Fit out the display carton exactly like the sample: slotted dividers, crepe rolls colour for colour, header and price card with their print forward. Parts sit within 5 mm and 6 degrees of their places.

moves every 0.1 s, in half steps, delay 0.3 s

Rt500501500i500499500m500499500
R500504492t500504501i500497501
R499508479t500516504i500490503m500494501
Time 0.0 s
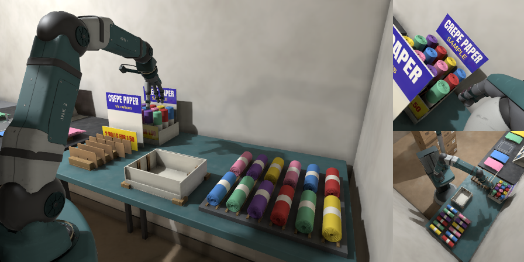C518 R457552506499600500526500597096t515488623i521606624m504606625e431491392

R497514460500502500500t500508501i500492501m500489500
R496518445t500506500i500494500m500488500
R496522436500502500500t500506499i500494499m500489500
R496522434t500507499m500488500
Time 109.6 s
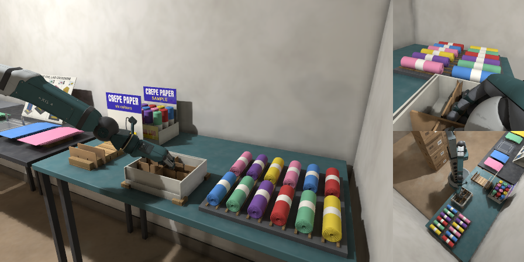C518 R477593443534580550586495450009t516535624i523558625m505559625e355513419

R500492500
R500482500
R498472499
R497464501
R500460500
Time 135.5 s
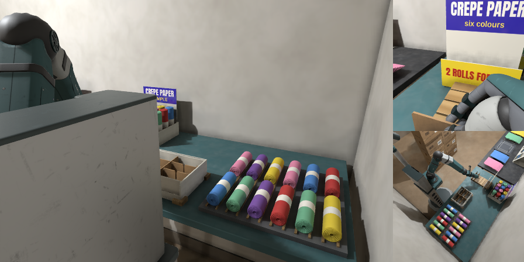C518 R394592482445577533549497587002t515538625i522554626m505555625e423494375

R500490500i499488494
R500478500
R499466498t502519492m500492497
R501456497
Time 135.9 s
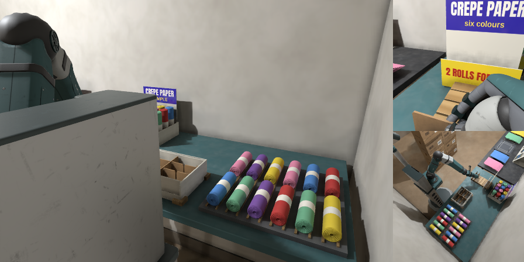C518 R394591482445577533549497587000t515541624i521554625m504554625e423494375

R502452499
R500452500
R498454501
R499454503497500499500
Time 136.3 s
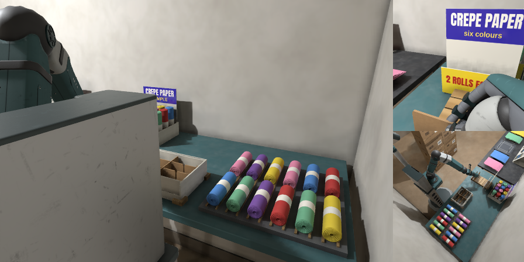C518 R394584482445577533549497587000t515541624i521553625m503553625e423492371

R502458504488500496500
R503460503478500494500
R505468502472500494500
R508476503471500493500
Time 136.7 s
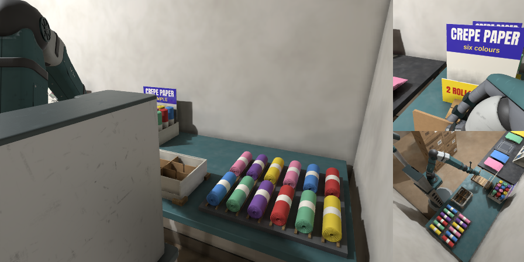C518 R394574482446578532549498587000t515541624i521553625m503553626e424489366

R509482505471498493500
R509486505469498493500
R507486506469500493500
R507488506469498493500
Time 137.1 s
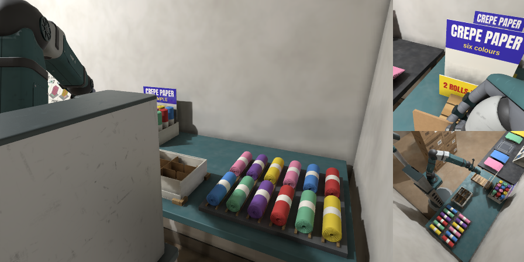C518 R395568482449585516549513586000t515541624i521553625m503553626e425489366

R507488506471498493500i499488495m501492495
R506490504469498493500
R507490506469498493500
R507490506470498495500
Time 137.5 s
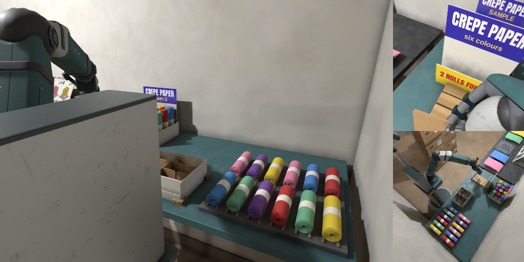C518 R397566482454589496549530582000t515541624i521553625m503553626e424492372

R507492506470498495500
R504492505470498495500
R504492505470498495500
R506490504472498494500
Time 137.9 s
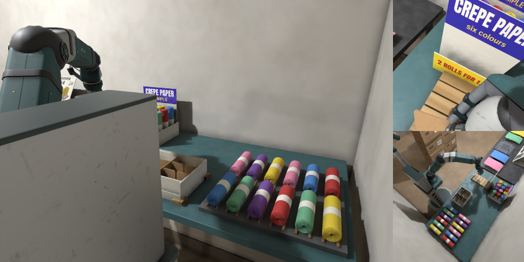C518 R399564482458587476550545574000t515541624i520554625m503553625e423499382

R505492502477500497500
R503496501484500498500
hold
Rt501519492
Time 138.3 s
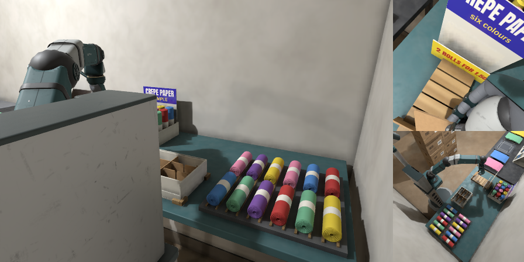C518 R400561483461582458551557564000t515541624i520554625m503553625e421510394

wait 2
R502500499
hold
R504500498 B501500500
R506500500 B502500501
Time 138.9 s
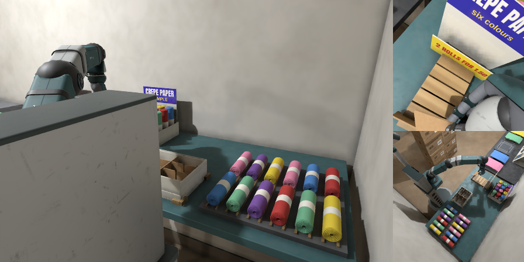C518 R400561483461580454551560561000t515541624i520554625m503553625e421516399

R508500499 B503500502
R509500496 B504500503
R511500495 B505500503
R513500495 B506500504
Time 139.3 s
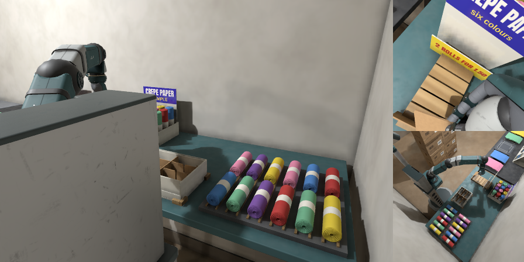C518 R401561483461580454551560561000t515541624i520554625m503553625e421515399

R516500496500502500500 B506500504
R517498495 B507500505
R522500496 B508500505
R524500495500502500500t500519492 B509500506
